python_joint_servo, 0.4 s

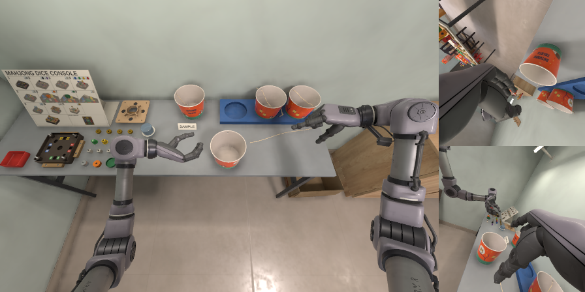R joints 35 40 93 104 -95 -43, 523 -295 1127, -1 49 -87, 28 84 47, 71, tips 15 -12 123, 26 104 125, 5 43 74, -11 40 66, -27 37 59. L joints 18 14 94 -101 88 -2, 524 91 1073, 69 -72 -6, 62 54 57, 29, tips 15 -25 124, 22 -69 125, 5 -69 125, -13 -69 121, -33 -70 109. Torso joints 502. Base. Head 0 62. Camera 224 0 1596, 47 0 -88, 0 -100 0
right.servo_j([0.603, 0.699, 1.622, 1.822, -1.663, -0.749])
right.gripper.move(0.071)
right.move_thumb(0.015, -0.012, 0.123)
right.move_index(0.026, 0.104, 0.125)
right.move_middle(0.005, 0.043, 0.074)
right.move_ring(-0.011, 0.040, 0.066)
right.move_little(-0.027, 0.037, 0.059)
left.servo_j([0.318, 0.243, 1.635, -1.769, 1.536, -0.038])
left.gripper.move(0.029)
left.move_thumb(0.015, -0.025, 0.124)
left.move_index(0.022, -0.069, 0.125)
left.move_middle(0.005, -0.069, 0.125)
left.move_ring(-0.013, -0.069, 0.121)
left.move_little(-0.033, -0.070, 0.109)
torso.move(0.502)
base.move(0.000, 0.000, 0.000)
head.move(0.001, 1.083)

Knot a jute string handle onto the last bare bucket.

right.move_thumb(0.015, -0.013, 0.123)
right.move_index(0.025, 0.105, 0.125)
right.move_middle(0.005, 0.044, 0.075)
right.move_ring(-0.011, 0.040, 0.067)
right.move_little(-0.027, 0.037, 0.060)
left.servo_j([0.318, 0.249, 1.634, -1.766, 1.544, -0.110])
left.gripper.move(0.030)
left.move_index(0.022, -0.070, 0.125)
